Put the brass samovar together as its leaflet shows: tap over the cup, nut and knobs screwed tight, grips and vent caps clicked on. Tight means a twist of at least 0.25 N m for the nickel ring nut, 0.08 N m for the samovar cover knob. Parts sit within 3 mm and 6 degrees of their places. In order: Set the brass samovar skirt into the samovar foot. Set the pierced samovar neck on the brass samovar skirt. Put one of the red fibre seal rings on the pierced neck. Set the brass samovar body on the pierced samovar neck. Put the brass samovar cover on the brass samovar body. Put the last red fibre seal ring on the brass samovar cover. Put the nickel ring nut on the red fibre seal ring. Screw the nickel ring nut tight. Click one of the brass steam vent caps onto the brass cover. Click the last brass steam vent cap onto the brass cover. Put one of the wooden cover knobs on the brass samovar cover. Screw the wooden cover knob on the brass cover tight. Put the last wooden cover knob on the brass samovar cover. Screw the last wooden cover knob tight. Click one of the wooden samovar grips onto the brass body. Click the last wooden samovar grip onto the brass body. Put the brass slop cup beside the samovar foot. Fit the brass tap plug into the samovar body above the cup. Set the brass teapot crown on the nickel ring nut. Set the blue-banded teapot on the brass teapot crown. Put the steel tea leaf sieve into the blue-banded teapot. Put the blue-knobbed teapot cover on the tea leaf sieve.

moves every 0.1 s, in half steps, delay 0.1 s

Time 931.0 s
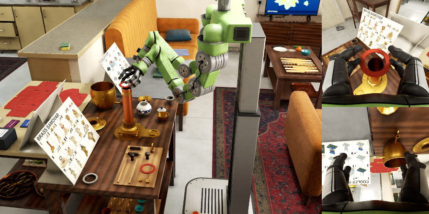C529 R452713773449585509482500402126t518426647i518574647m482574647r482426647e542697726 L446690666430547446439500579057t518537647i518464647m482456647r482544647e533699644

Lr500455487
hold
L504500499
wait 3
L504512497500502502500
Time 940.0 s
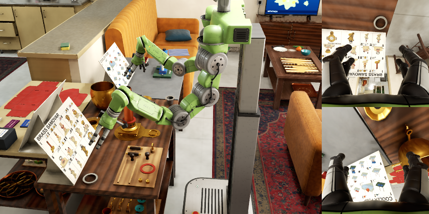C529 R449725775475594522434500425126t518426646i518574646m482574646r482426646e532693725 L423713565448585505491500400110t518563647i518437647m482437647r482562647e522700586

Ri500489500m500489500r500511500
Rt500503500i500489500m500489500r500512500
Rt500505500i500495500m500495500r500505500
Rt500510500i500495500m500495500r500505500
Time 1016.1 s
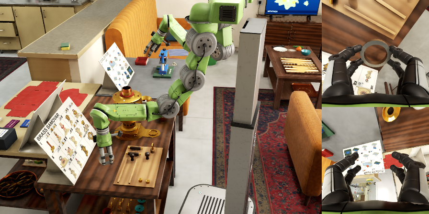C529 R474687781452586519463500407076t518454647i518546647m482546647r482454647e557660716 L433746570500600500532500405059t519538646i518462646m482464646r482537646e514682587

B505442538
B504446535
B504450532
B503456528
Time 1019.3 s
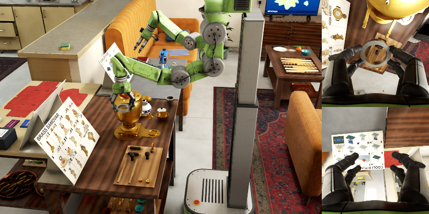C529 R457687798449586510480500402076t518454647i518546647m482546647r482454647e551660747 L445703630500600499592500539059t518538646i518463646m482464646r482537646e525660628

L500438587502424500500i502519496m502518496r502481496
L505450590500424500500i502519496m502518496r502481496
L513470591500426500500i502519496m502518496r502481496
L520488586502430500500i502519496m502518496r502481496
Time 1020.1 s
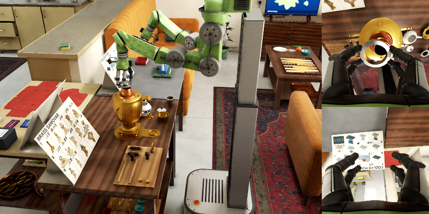C529 R457687799449586510480499402076t518454647i518546647m482546647r482454647e551660747 L447691665500600500519500598059t518538646i518463646m482464646r482537646e524644640

L512504508500492500500i502519496m502518496r502481496
Li502519496m502518496r502481496
L508502497502500500500i502519496m502518496r502481496
Li502519496m502518496r502481496
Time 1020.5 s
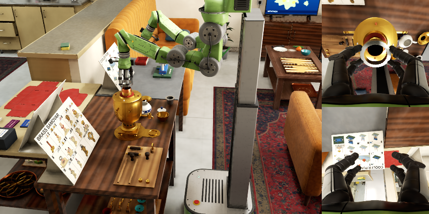C529 R457687799449586510481499402076t518454647i518546647m482546647r482454647e551660747 L447691667500600500514500599059t518538646i518463646m482464646r482537646e525644641

Li502519496m502518496r502481496
Li502519496m502518496r502481496
L508502497i502519496m502518496r502481496
Li502519496m502518496r502481496
Li502519496m502518496r502481496
Li502519496m502518496r502481496
L507502495i502519496m502518496r502481496
L505502495i502519496m502518496r502481496
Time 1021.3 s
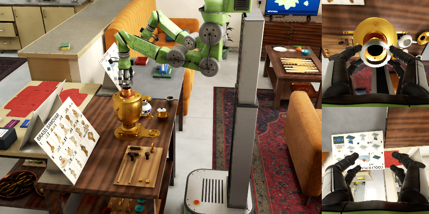C529 R457687799449586510481499402076t518454647i518546647m482546647r482454647e551660747 L447691667500600500514500599059t518538646i518463646m482464646r482537646e524644641

Li502519496m502518496r502481496
Li502519496m502518496r502481496
Li502519496m502518496r502481496
Li502519496m502518496r502481496
L508506497i502519496m502518496r502481496
L507518495500500502500i502519496m502518496r502481496
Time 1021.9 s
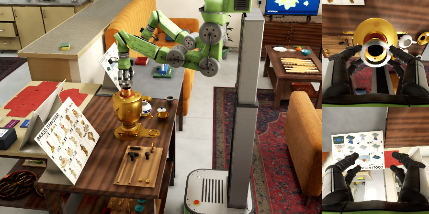C529 R457687799449586510481499402076t518454647i518546647m482546647r482454647e551660747 L447692667500600500514500599059t518538646i518463646m482464646r482537646e524644641

L507526495i502519496m502518496r502481496
L508528497i502519496m502518496r502481496
L508526497i502519496m502518496r502481496
L508524497i502519496m502518496r502481496
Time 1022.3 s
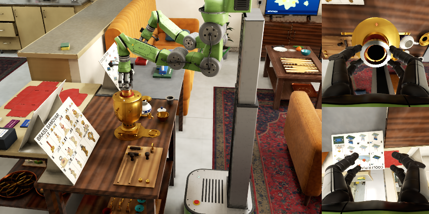C529 R457687798449586510481499402076t518454647i518546647m482546647r482454647e551660747 L447697667500600500514500599059t518538646i518463646m482464646r482537646e525648641

L508524497i502519496m502518496r502481496
L508528497i502518496m502518496r502481496
L506528497i502519496m502518496r502481496
L506524497i502518496m502518496r502481496
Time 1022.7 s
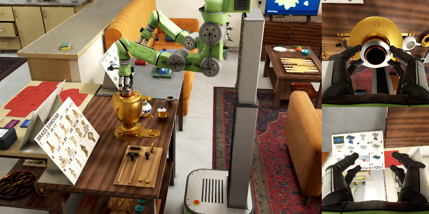C529 R457687799449586510481499402076t518454647i518546647m482546647r482454647e551660747 L447703667500600500514500599059t518538646i518463646m482464646r482537646e525651641

L506514497i502518496m502518496r502481496
Li502518497m502518496r502481496
Li502518497m502518496r502481496
Li502518497m502518496r502481496
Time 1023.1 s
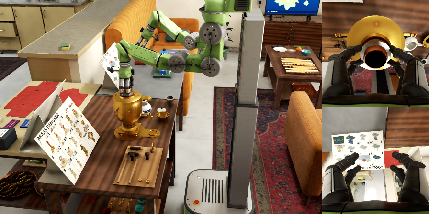C529 R457687799449586510481499402076t518454647i518546647m482546647r482454647e551660747 L447705667500600500514500599059t518538646i518463646m482464646r482537646e525651641

Li502518497m502518496r502481496
L506502497500516502500i502518497m502518496r502481496
L506502497500560502500i502518497m502518496r502481496
L506502497498596500500i502518497m502518496r502481496
L506502497498610500500i502518497m502518496r502481496
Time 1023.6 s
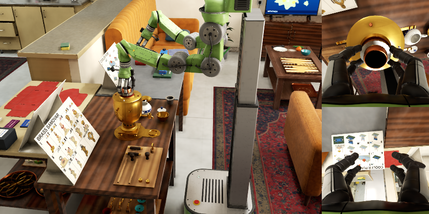C529 R457687798449586510481499402076t518454647i518546647m482546647r482454647e551660747 L447705667499600500551500586059t518538646i518463646m482464646r482537646e525653641

L506502497500612500500i502518497m502518496r502481496
L506502497500612500500i502518496m502518496r502481496
L506502497498612500500i502518496m502518496r502481496
L506502497498612500500i502518496m502518496r502481496
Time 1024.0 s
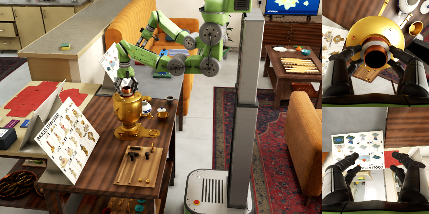C529 R457687799449586510480499402076t518454647i518546647m482546647r482454647e551660747 L447705667499600500598501518059t518538646i518463646m482464646r482537646e525656641

L508500497498610500500i502518497m502518496r502481496
L508500497500610502500i502518497m502518496r502481496
L508500497500612502500i502518496m502518496r502481496
L508500497498612500500i502518496m502518496r502481496
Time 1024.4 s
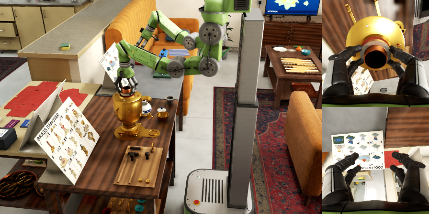C529 R457687799449586510480499402076t518454647i518546647m482546647r482454647e551660747 L447705667499600501579501439059t518538646i518463646m482464646r482537646e524660641

L508500497498612500500i502518496m502518496r502481496
L507500495500610500500i502519497m502518496r502481497
L507500495500610500500i502519497m502518496r502481497
L507500495498610502500i502519497m502519496r502482497
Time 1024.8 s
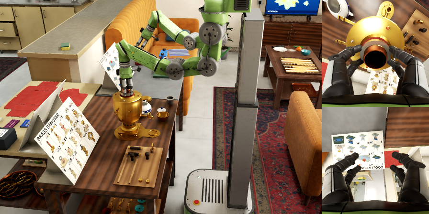C529 R457687799449586510480499402076t518454647i518546647m482546647r482454647e551660747 L447705667500600500507500400059t518537646i518462646m482464646r482537646e523662641

L507500495498612502500i502519496m502519496r502482496
L507500495500612500500i502519496m502519496r502482496
L507500495500610500500i502519496m502519496r502482496
L507500495498610500500i502519496m502519496r502482496
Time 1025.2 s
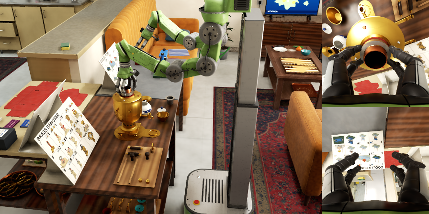C529 R457687799449586510480499402076t518454647i518546647m482546647r482454647e551660747 L447705667499600501430500429059t518537646i518462646m482464646r482537646e522665642

L507498495498610500500i502519496m502519496r502482496
L507500495498610500500i502519497m502519496r502482496
L507500493500612502500i502519497m502519496r502482496e465498508
L507498493500612500500i502519497m502519496r502482497e467492508
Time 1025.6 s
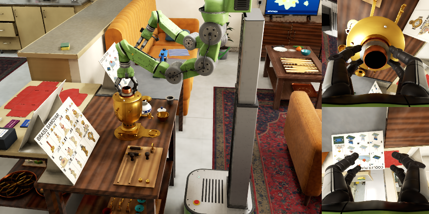C529 R457687799449586510481499402076t518454647i518546647m482546647r482454647e551660747 L447705667499600500400499505059t518537646i518462646m482464646r482537646e522667642

L507500493498610500500i502519496m502519496r502482496e465492508
L507498495498610502500i502519496m502519496r502482496e467496510
L507500495500592500500t500493499i501511498m501512498r501489498e467498508
L505498495500550500500t500499500i500502500m500502500r500498500e465496508
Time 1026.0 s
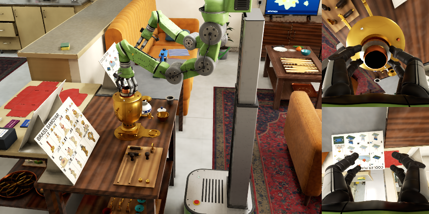C529 R457687799449586510481499402076t518454647i518546647m482546647r482454647e551660747 L447705667499600500433500574059t518537646i518462646m482464646r482537646e522668642

Lt500501500i500499500m500499500r500501500
Lt500501500i500499500m500499500r500501500
L505498495502482500500t500502500i500498500m500498500r500501500
L507498495502440500500t500503500i500498500m500498500r500502500
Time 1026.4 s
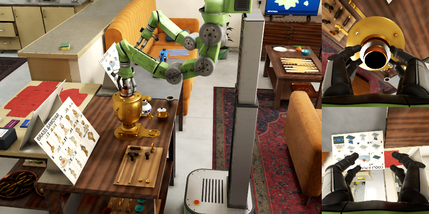C529 R457687799449586510481499402076t518454647i518546647m482546647r482454647e551660747 L447705667499600500435499576063t518539646i518460646m482461646r482540646e521668642

L507500495500404500500i500497500m500498500r500502500
L508500499500392500500i500498500
L508500499502392500500i500499500e471482509
L508500499502392500500m500499500e467486508
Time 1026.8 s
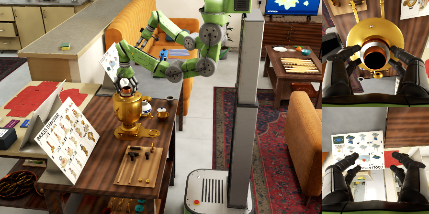C529 R457686798449586510481499402076t518454647i518546647m482546647r482454647e551660747 L447705667499600500400499510068t518542646i518458646m482459646r482541646e522665642

L508500497502390500500
L508502497500392500500
L508502497500392500500
L506500499502392500500
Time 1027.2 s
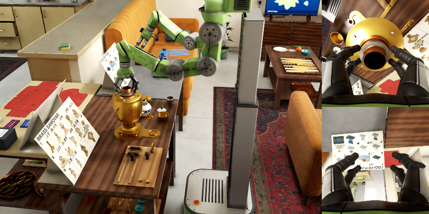C529 R457687799449586510481499402076t518454647i518546647m482546647r482454647e551660747 L447705667499600500426499433068t518542646i518458646m482458646r482541646e523662641

L508502499502392500500
L508502497502392500500
L508502497502392500500
L506500497502392500500e463482510
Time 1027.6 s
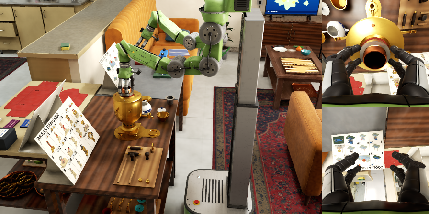C529 R457687799449586510481499402076t518454647i518546647m482546647r482454647e551660747 L447705667499600500498500400068t518542646i518458646m482458646r482541646e525658641

L506500497500392500500
L506502497500392500500
L508502497502392500500
L508502497502392500500
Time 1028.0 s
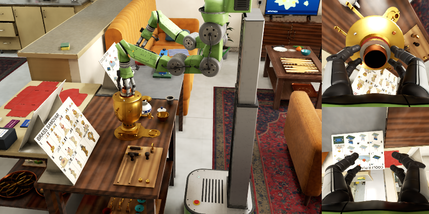C529 R457687799449586510481499402076t518454647i518546647m482546647r482454647e551660747 L447705667500600500572500430068t518542646i518458646m482458646r482541646e525654641

L508502497500392500500
L508502497500392502500
L508502497502392502500e465484510
Re470494513 L508504497502392500500e461486511
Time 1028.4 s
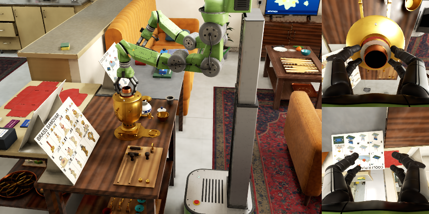C529 R457687799449586510481499402076t518454647i518546647m482546647r482454647e551660747 L447705667499600500600501505068t518542646i518458646m482458646r482541646e526650640

L508504497500392500500
L508502497500392500500
L508502497502392500500e461488511
L508502497502392502500e461498511
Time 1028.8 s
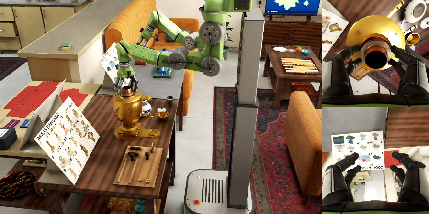C529 R457687799449586510481499402076t518454647i518546647m482546647r482454647e551660747 L447705667500600500564500577068t518542646i518458646m482458646r482542646e526647640

L508502497500392500500t500495500i500505500m500505500e461498511
L508502497500392500500t500490500i500510500m500510500e460494513
L508504497500410500500t500498500i500503500m500503500r500496500e459500511
L508504497500450500500t500494499i500508499m500508499r500488499
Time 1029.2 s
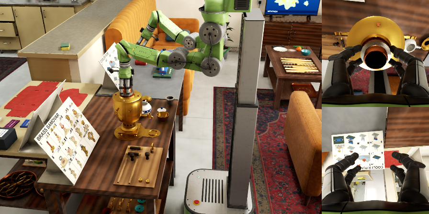C529 R457687799449586510480499402076t518454647i518546647m482546647r482454647e551660747 L447705667500600500493500600061t518540647i518463646m482462647r482541646e526647640

Lt500488498i500514498m500515498r500481498
Lt500487498i500516497m500518497r500482497
Li500516497
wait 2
L507504495500548502500
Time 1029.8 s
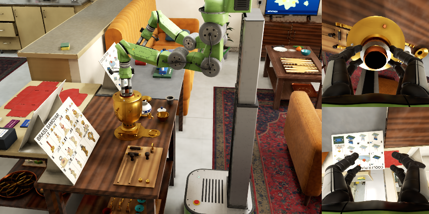C529 R457687799449586510480499402076t518454647i518546647m482546647r482454647e551660747 L447705667500600500487500599059t518539646i518463646m482462646r482538646e526647640

L507504495500596502500
L508504497500614500500
L508504497498616500500
L507504495498616500500
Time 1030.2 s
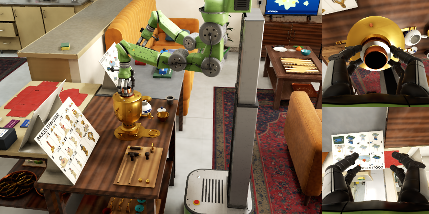C529 R457687799449586510480499402076t518454647i518546647m482546647r482454647e551660747 L447705667499600500552500585059t519539646i518463646m482462646r482538646e526650640

L507504495500616500500
L507504495500616500500
L507504495498614500500
L507504495498614500500
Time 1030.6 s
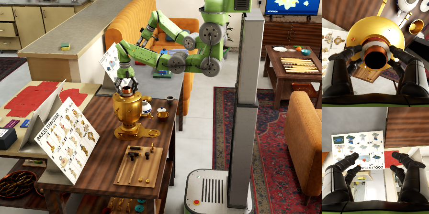C529 R457687799449586510480499402076t518454647i518546647m482546647r482454647e551660747 L447705667499600500599501515059t519538646i518463646m482462646r482538646e525654641

L505504495500616500500
L505502495500616500500
L507502495500616500500
L505502495498616500500
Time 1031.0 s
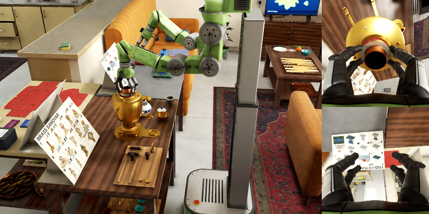C529 R457687799449586510480499402076t518454647i518546647m482546647r482454647e551660747 L447705667500600500574501433059t519538646i518463646m482462646r482538646e524657641

L505502495498614502500
L505502495500614502500
L505502495500616500500
L505502495498616500500
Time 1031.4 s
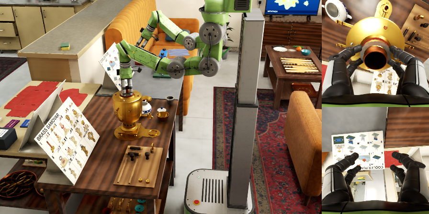C529 R457687799449586510481499402076t518454647i518546647m482546647r482454647e551660747 L447705667499600500497500400059t519538646i518463646m482462646r482538646e524661641

L505502495498616500500
L505502495500614500500
L505502495500616500500
L505500495498616502500
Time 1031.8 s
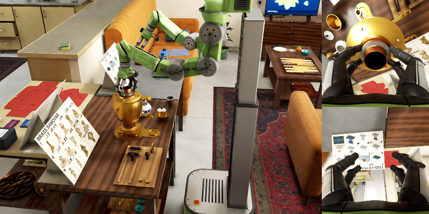C529 R457687799449586510481499402076t518454647i518546647m482546647r482454647e551660747 L447705667500600501421500438059t519538646i518463646m482462646r482538646e523664641

L505500495498614502500
L505502495498614500500
L505500495500616500500
L506500497500616500500
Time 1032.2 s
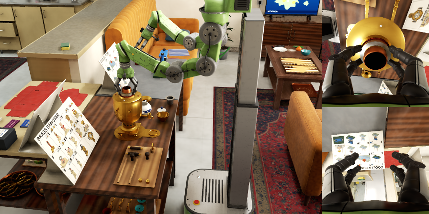C529 R457687799449586510480499402076t518454647i518546647m482546647r482454647e551660747 L447705667500600500402500521059t519538646i518463646m482462646r482538646e522667642

L508500497500606502500t500492499i500512498m500513498r500488498
L508500497500566502500t500497500i500504500m500505500r500496500
L508498497500524500500t500501500i500499500m500499500r500501500
Lt500501500i500499500m500499500r500501500
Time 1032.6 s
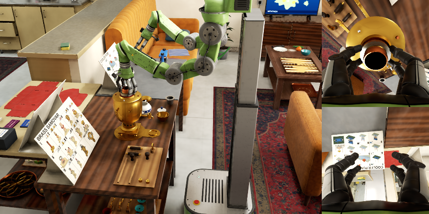C529 R457687799449586510481499402076t518454647i518546647m482546647r482454647e551660747 L447705667499600500433499575061t519539647i518462646m482461646r482539647e521668642

L508498497500492500500t500502500i500498500m500498500r500501500
L508498497500454502500t500502500i500498500m500498500r500502500
L508500497502412500500i500498500m500498500
L508500497502394500500
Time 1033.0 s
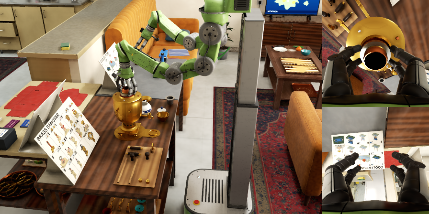C529 R457687799449586510481499402076t518454647i518546647m482546647r482454647e551660747 L447705667499600500418499557065t519541647i518460646m482459647r482541647e522667642

L508500497500392500500i500498500
L508500499500392500500
L506500499502390500500e467482508
L506502497502392500500
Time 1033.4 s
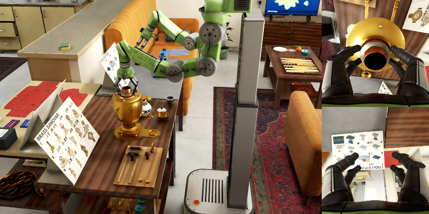C529 R457687798449586510481499402076t518454647i518546647m482546647r482454647e551660747 L447705667499600500402499479067t519542647i518459646m482458646r482541646e523664641

L506500497502392500500
L508500497502392500500
L508502497500392500500
L508502497500392500500
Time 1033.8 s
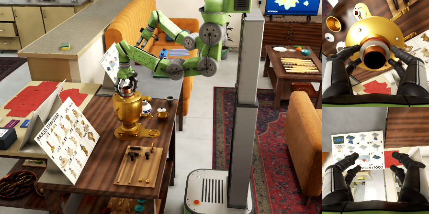C529 R457687799449586510481499402076t518454647i518546647m482546647r482454647e551660747 L447706667499600500449500414068t519542647i518458646m482458646r482541646e524660641

L508500499502392500500
L508502497502392500500e465482510
L506502497500392500500e461486511
L506502497500392500500
